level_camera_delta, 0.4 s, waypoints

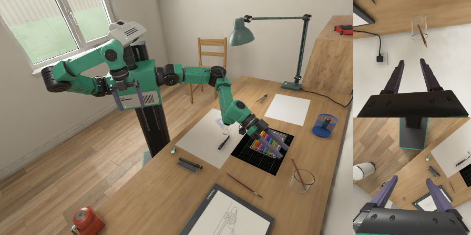R -248 394 619, 0 100 0, 100 0 8, 80. L 322 564 447, 58 43 -69, 75 4 66, 44. Camera 1499, -9 61 79, 99 14 0

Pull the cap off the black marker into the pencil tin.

R500500499500500500500 L390525506530495537500
